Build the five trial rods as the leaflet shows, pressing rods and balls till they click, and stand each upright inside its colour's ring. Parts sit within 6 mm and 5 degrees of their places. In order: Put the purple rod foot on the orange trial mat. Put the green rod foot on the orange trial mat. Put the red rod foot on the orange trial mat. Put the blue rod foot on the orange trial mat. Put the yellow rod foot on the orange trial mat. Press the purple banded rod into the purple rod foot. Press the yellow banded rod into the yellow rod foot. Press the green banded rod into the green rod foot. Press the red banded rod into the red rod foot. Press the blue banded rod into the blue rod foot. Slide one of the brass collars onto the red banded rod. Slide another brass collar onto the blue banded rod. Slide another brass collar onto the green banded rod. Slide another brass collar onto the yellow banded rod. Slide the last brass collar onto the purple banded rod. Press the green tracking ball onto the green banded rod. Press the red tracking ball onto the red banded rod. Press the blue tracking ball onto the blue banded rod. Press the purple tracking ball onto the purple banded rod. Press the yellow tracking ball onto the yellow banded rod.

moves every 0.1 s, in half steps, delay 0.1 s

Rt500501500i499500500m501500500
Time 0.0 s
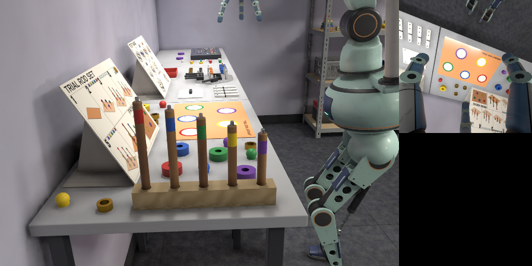C520 R536514596500600501482501402142t500418647i571541647m429541647e620433586

R498504487t500512500i490494500m510494500
R496512467
R492524440t500510499i491495499m509495499
R490534419t500507499i491495499m509495499
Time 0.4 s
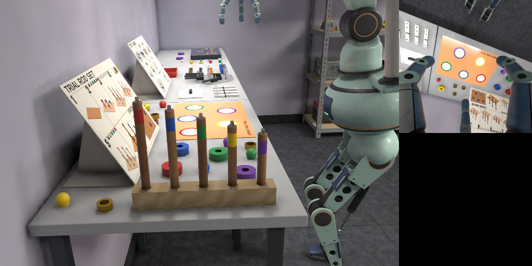C520 R535515592500600501482501402128t500428647i562536647m438536647e620433586

R490538409t500506500i490495500m510495500
R487540404t500505500i490494500m510494500
R486540406t500506500i489494500m511494500
R485540404t500507500i490494500m510494500
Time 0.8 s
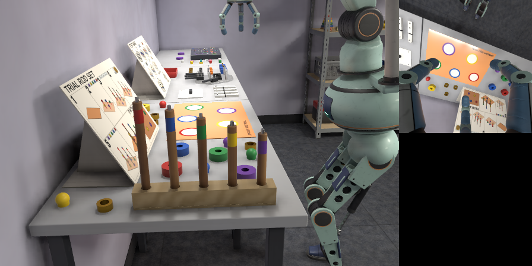C520 R532524571500600501482501402103t500437647i550529647m450529647e615434583

R483538403t500508500i491495500m509495500
R483538403t500509500i496497500m504497500
R484538406t500509500i497498500m503498500
R485540404t500509500
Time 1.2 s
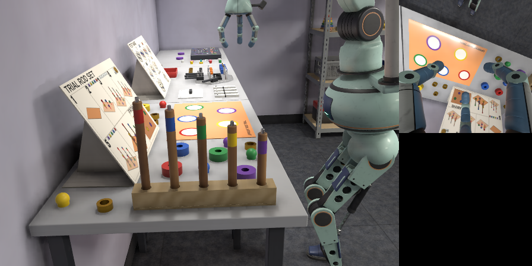C520 R529533550500600501482501402081t500448646i540523647m459523647e606438577

R484540406t500502500i493496499m507496499
R482540405498500500500t500510499i482490496m518490496
R484542406t500505499i495497499m505497499
R486544408t500501500i506504501m494504501
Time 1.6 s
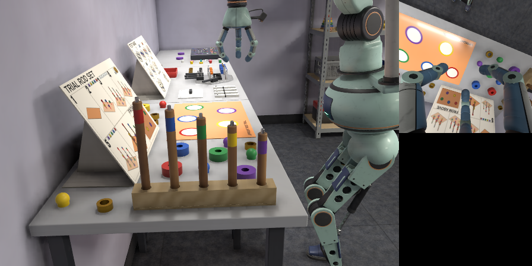C520 R525542529500600501482501402058t500457646i529517645m471517645e597444567

R488546408
R490546409t500497501i507504501m493504501
R492550409
R491552411
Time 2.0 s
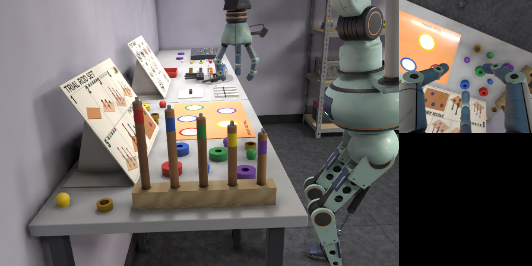C520 R523550511500600501482501402072t500456646i538522646m462522646e588453555

R493552411
R495554412
R497558412
R499558414
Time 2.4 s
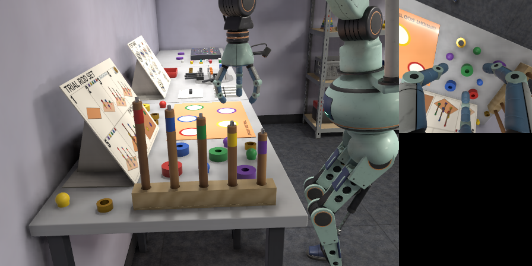C520 R521563489500600501482501402074t500455647i539522646m461522646e582465542

R499560414
R499560414
R501560417
R503562415
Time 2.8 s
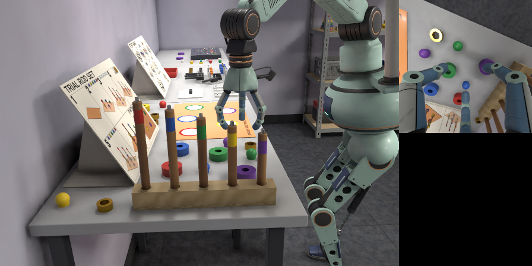C520 R521576471500600501482501402074t500455647i539522646m461522646e579481529

R502560421
R500556431
R501548451
R502540478
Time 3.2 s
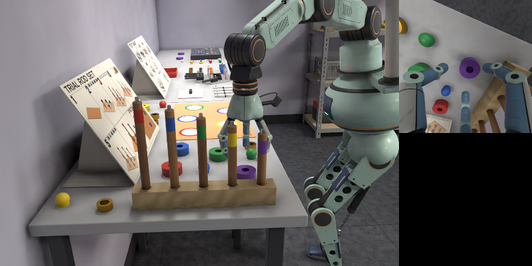C520 R522589454500600501482501402074t500455647i539522646m461522646e578504518

R501526492
hold
R498502500
hold
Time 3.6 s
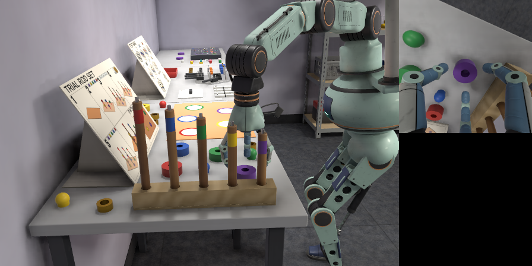C520 R522594453500600500482500402074t500455647i539522646m461522646e579511515

hold
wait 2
R498512500
R494524501t500505500i496498500m504497500
R494532501t500506499i493496499m507496499
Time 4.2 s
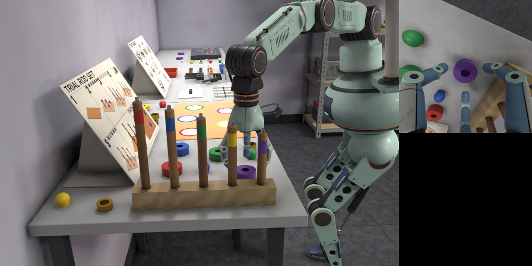C520 R522594453500600500482500402074t500455647i539522646m461522646e578512515

R498530502t500504500i496498500m504498500
R500526500t500508498i491495498m509495498
R500518500t500500501i501500501m499500501
R500510500t500498501m498501501
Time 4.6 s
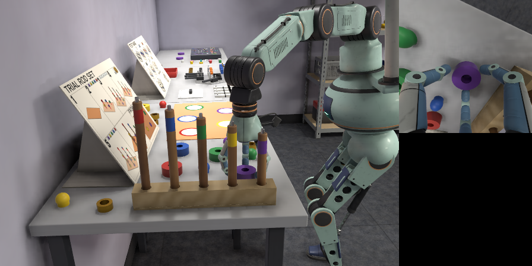C520 R521601453500600500482500402060t500462646i532519646m468519646e578517515

Rt500497501
hold
Rt500512500i490495500m510495500
Rt500507498i492496498m508496498
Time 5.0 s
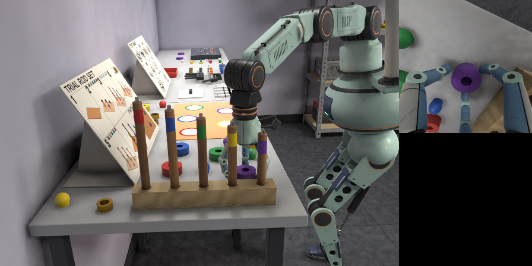C520 R521602453500600500482500402063t500460647i534520647m466519647e578518515

Rt500504500i496498500m503498500
Rt500503499i497498499m501499499
R500500500t500512497i487492496m512493496
Rt500520493i477486490m523487490
Rt500524491i472483486m527485487
Rt500523491m526485487
hold
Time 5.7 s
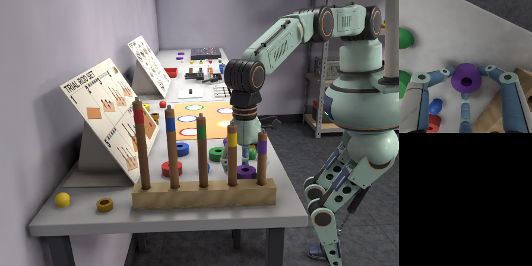C520 R521602453500600500482500402047t500469646i528517646m474515646e578518515

hold
R500484502
R499468508
R492462533
R489462561
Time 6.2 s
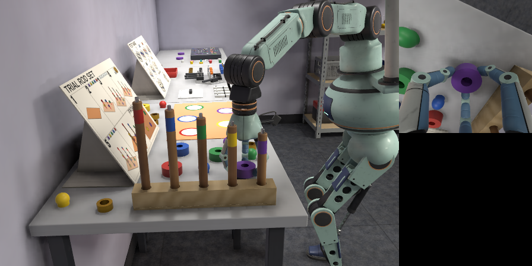C520 R521598454500600500482500402047t500469646i528517646m474515646e578514516

R485458585
R484458599
R485460605
R487462605
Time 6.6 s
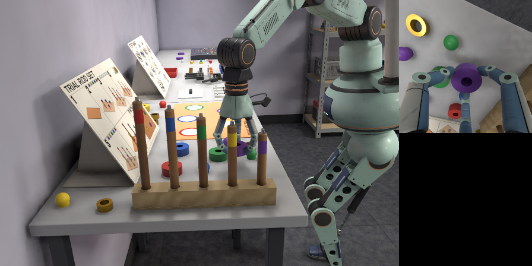C520 R518591473500600500482500402047t500469646i528517646m474515646e575493526

R487464605
R489468606
R493470606
R495474607
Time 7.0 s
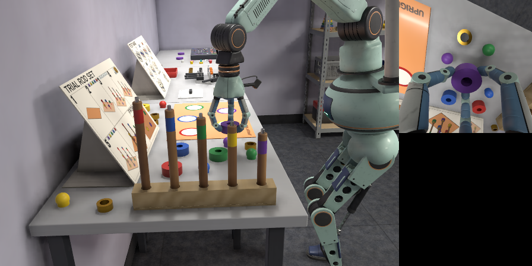C520 R515584496500600500482499402047t500469646i528517646m474515646e574477539

R498476611
R501482610
R505488611
R507494611
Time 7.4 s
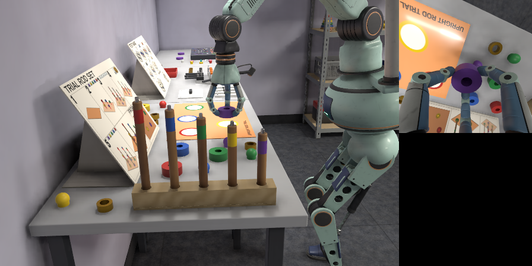C520 R515580520500600500482500402047t500469646i528517646m474515646e576466553

R509498611
R509502609
R511508608
R511512608
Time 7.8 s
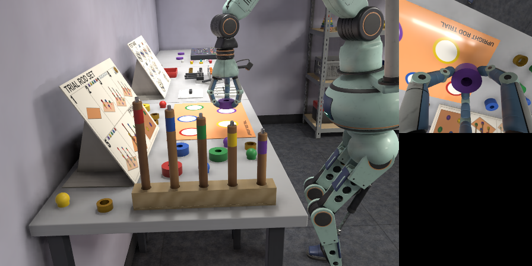C520 R517580541500600500482500402047t500469646i528517646m474515646e577460565

R511514610
R511516610500500500500
R511518608
R511520608
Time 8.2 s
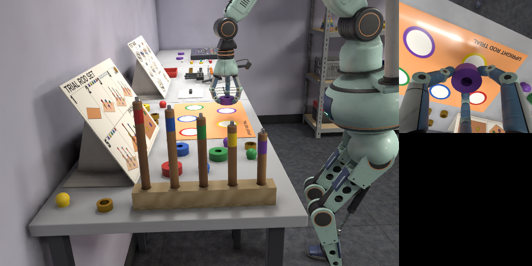C520 R519584565500600499482499402047t500469646i528517646m474515646e577457576

R509522607
R506524605
R504522594
R504520578
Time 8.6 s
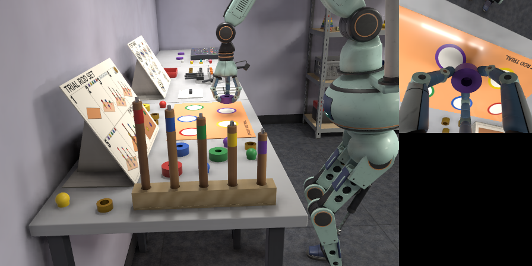C520 R521590591500600499482499402047t500469646i528517646m474515646e576459587

R502524547
R500526520
R499516504
hold
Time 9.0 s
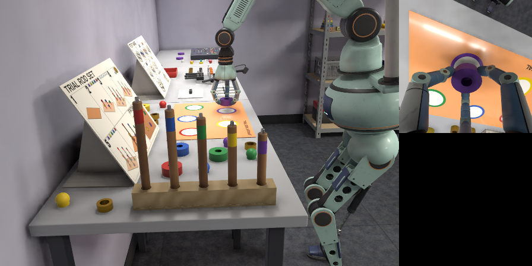C520 R521595600500600499482499402047t500469646i528517646m474515646e573463593

hold
hold
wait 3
R502514498
R503528496
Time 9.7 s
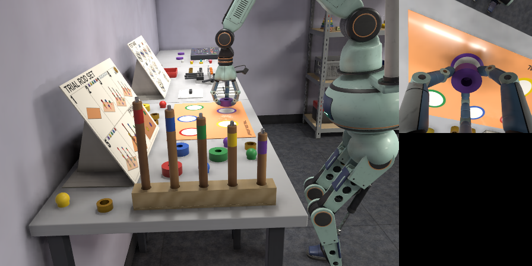C520 R521596600500600500482500402047t500469646i528517646m474515646e573463593

R501528496
R500520498t500517494i479487491m520489492
R500510500t500506498i492495498m507496498
R500502500t500499500i501500500m499500500
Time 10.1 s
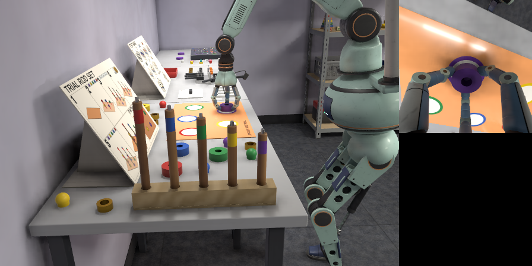C520 R522601599500600500482500402047t500469646i528517646m474515646e570467593

Rt500497500i503501500m497501500
Rt500495500i504502500m496502500
Rt500492500i507504500m493505500
Ri504503500m494504500
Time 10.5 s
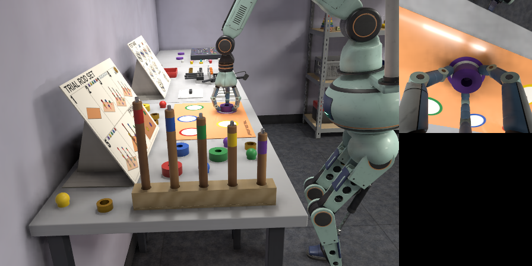C520 R522602599500600500482500402053t500466646i531518647m471516646e569467593

Ri502501500
Rt500499500
hold
hold
R500478500t500496500i503502500m496502500
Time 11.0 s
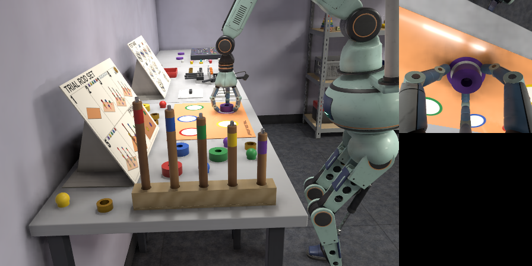C520 R522602599500600500482500402066t500459646i535521647m465521646e569467593

R501456496
R500444480i503502500
R497440459
R495432438500498500500
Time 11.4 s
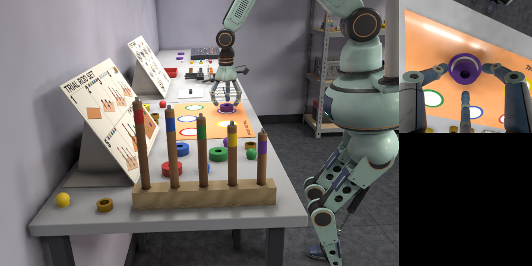C520 R522594597500600500482500402073t500455646i538522647m462522646e573462592

R493430426500496500500
R491432413500496500500
R492440409500496498500
R491450403498494498500
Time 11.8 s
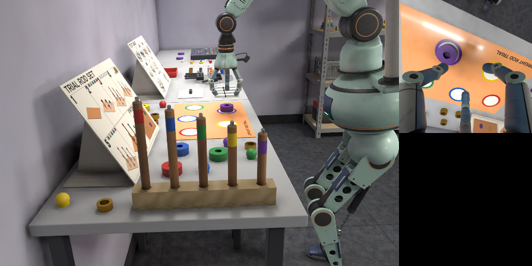C520 R520579582499600500484500401074t500455646i539523647m461522646e581454584

R488462398498494500500
R487476392498494500500
R485488390498492500500
R485502392500492500500
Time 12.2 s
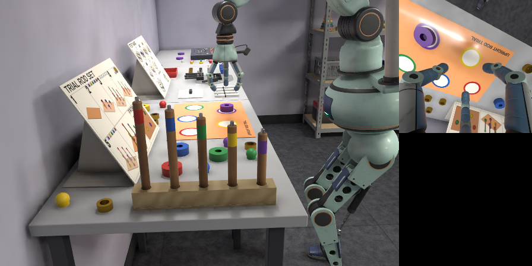C520 R518570559500600500488500401074t500455646i539523647m461522646e583452574

R485510392500494500500
R485518392498494500500
R483524391498494500500
R482530395498494500500
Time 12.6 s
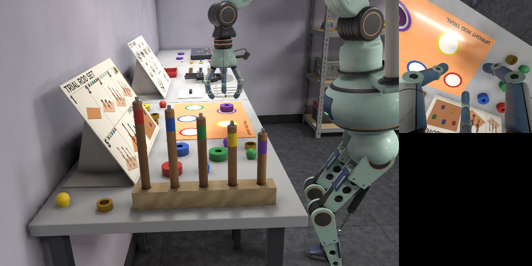C520 R515572536500600501493501400074t500455646i539523647m461522646e579458563

R484534396498494502500
R484536398498494502500
R484536398
R482538395500496500500
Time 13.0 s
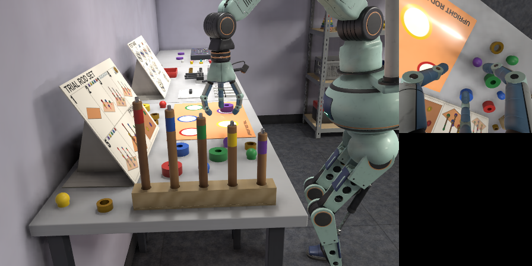C520 R511579513500600500498500400074t500455646i539523647m461522646e574470550

R483538400
R486536410498500502500
R487534425
R490532452
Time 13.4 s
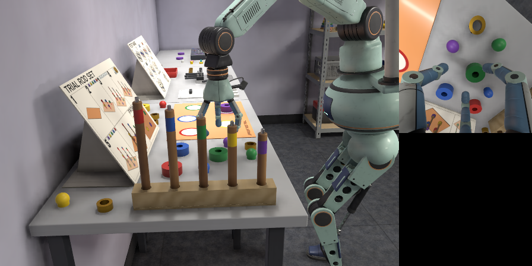C520 R507587491501600501499501400074t500455646i539523647m461522646e570486537

R496532479
R498518498
hold
hold
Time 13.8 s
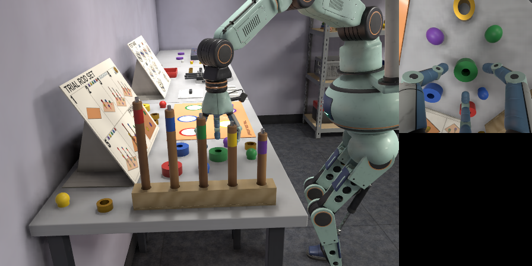C520 R506593485500600500499500400074t500455646i539523647m461522646e569495533

R500500500
hold
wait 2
R498514500
R498528500t500505500i496497500m504498500
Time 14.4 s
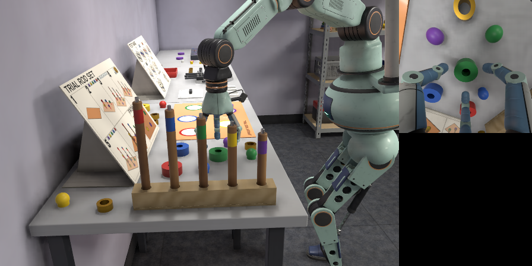C520 R506593485500600500499500400074t500455646i539523647m461522646e569494533

R498534500
R500530500t500502500i497498500m502499500
R500526500t500509498i488493497m511493498
R500520500t500504500i495497499m505497500
